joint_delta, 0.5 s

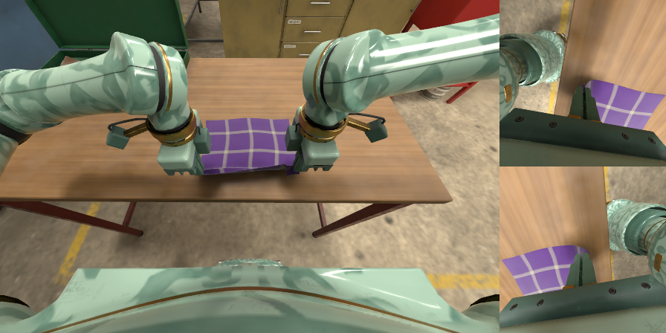R joints 118 35 -100 131 127 -98 33, 377 -112 57, 0 -1 -100, -100 -3 0, 2. L joints 93 35 -75 133 136 -128 54, 369 116 56, -1 0 -100, 100 3 -1, 2. Torso joints 217. Base. Head 0 60. Camera 187 0 383, 50 0 -87, 0 -100 0

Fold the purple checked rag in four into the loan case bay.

R529485516368626444400503 L546491517379597469433502
